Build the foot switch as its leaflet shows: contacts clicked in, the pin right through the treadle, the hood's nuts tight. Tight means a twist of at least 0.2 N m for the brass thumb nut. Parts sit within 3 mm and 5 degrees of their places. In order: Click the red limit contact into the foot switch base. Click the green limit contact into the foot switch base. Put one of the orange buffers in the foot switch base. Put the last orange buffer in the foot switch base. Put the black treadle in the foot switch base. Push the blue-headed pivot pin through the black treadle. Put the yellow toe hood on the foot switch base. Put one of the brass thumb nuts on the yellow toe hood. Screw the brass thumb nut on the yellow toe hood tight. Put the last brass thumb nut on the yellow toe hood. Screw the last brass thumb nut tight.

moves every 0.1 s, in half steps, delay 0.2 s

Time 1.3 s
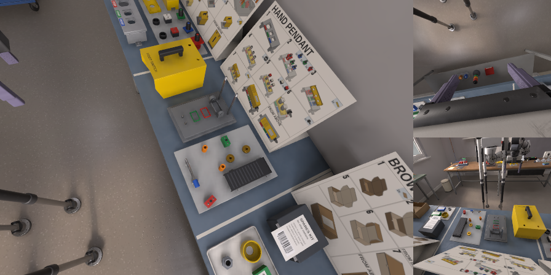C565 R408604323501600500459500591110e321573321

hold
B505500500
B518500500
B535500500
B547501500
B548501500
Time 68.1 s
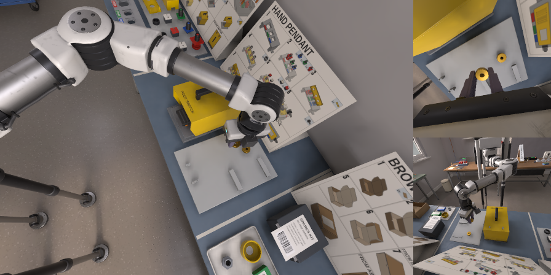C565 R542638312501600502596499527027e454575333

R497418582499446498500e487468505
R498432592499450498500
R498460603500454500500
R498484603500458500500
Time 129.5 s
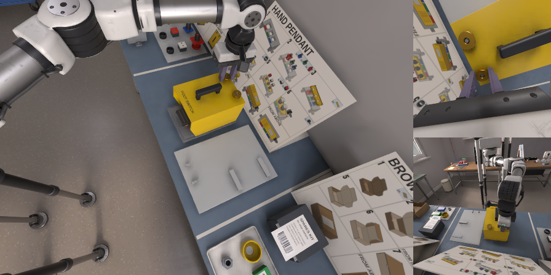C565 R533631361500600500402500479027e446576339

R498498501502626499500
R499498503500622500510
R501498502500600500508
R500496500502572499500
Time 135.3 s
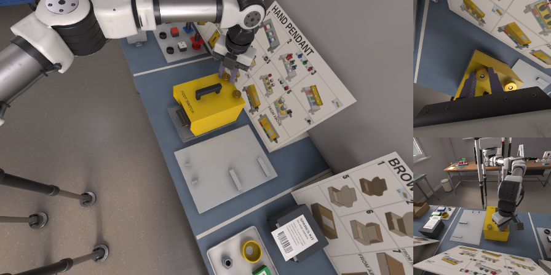C565 R534631362500600501581500441027e446575339

R497500499500614500500
R497500499502614499500
R497500499502614499500
R496500500503614501500
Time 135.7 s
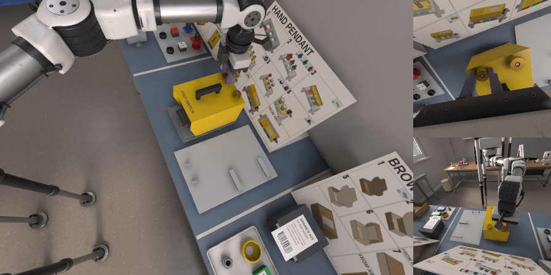C565 R534631362500600500512500401027e446576339

R496500501503614501500
R496500501503614501500
R496500501502614499500
R498500501502606499500
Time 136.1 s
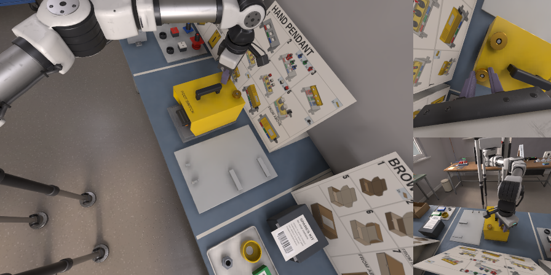C565 R534631361500600500436500423027e446576339

R498500501502596499500
R498500501502584499500
R499500503502572499500
R499500503502558499500
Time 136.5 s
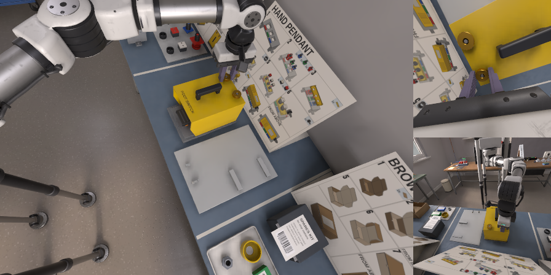C565 R533631361500600500401500486027e446576339

R499500503502546499500
R499500503500528500500
hold
hold
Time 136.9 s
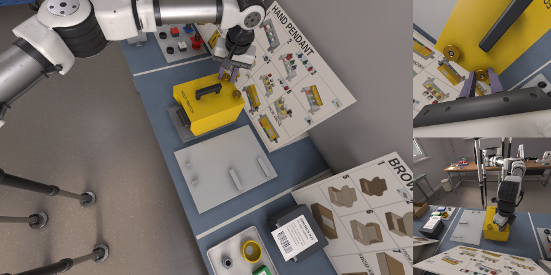C565 R533631361500600500403499525027e446576339

hold
R499500503502500499510
R499500503502500499508
hold
hold
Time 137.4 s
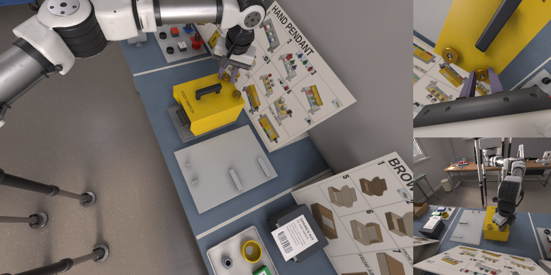C565 R533631361500600500404499526027e446576339

hold
hold
hold
hold
R499484498
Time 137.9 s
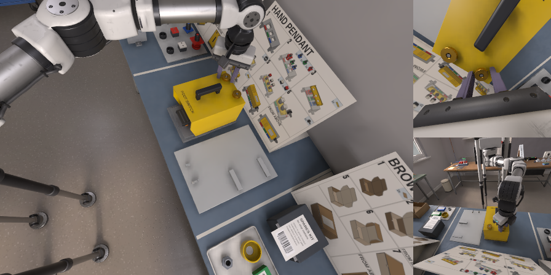C565 R533631362500600501404500526035e445576339

R499464498499498498500
R497440497504484492500
R492430495510468486525
R480432486514456480500
R470448477512450474500e416478533
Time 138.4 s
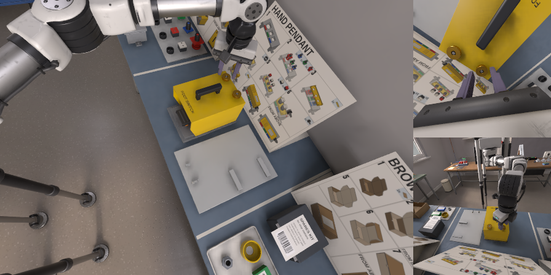C565 R533625361502600502403502522035e444573339

R461464470508448471500e408486533
R456478467508448469500e408492528
R452484463506450470500e408492522
R449488461502454471500e416498516
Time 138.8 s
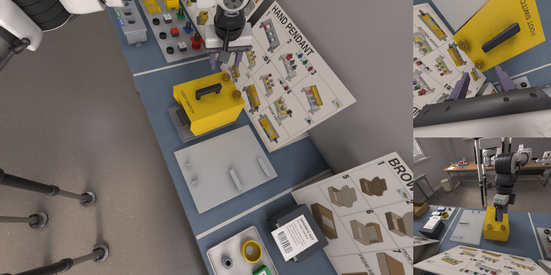C565 R527612357519597515404522485060e423567347

R458492467500464477500
R469496475500476483500
R482498487499488492500
hold
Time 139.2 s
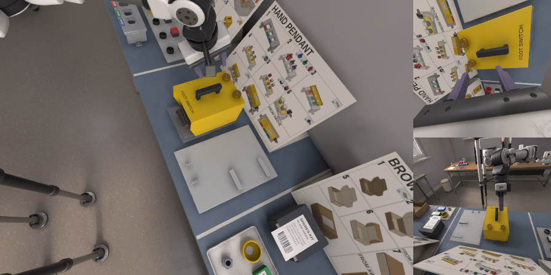C565 R517609350532591525418540459060e409566350

R499500498
hold
hold
hold
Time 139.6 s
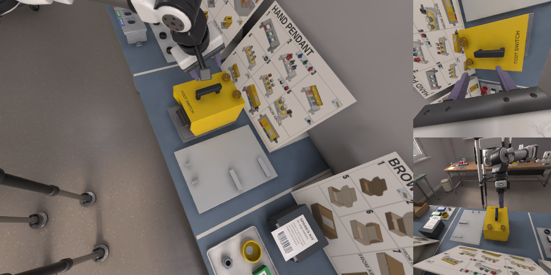C565 R516609348533591526420542456060e407566350

hold
hold
hold
hold
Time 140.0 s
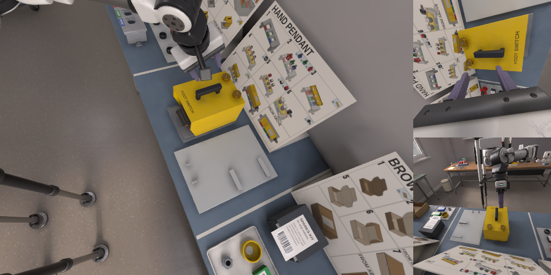C565 R516609348533591526420542456060e408566350

hold
hold
hold
hold
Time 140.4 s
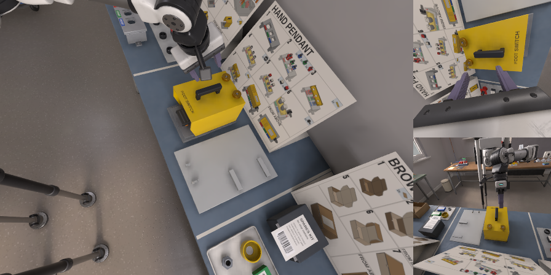C565 R516609348533591526420542456060e408566350

done
